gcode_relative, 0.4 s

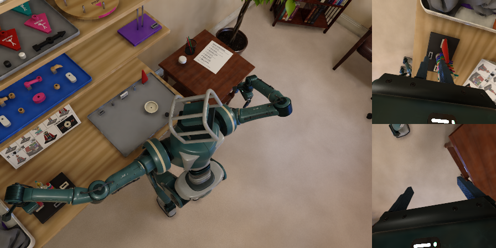R 169 -518 74, 0 0 -100, 98 -17 0, 110. L 134 786 219, 0 0 -100, 97 26 0, 26. Base. Camera -331 508 1553, 31 -36 -88, -54 -83 15

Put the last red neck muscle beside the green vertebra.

T2 G91 G1 X-22.8 Y-52.2 Z-2.6
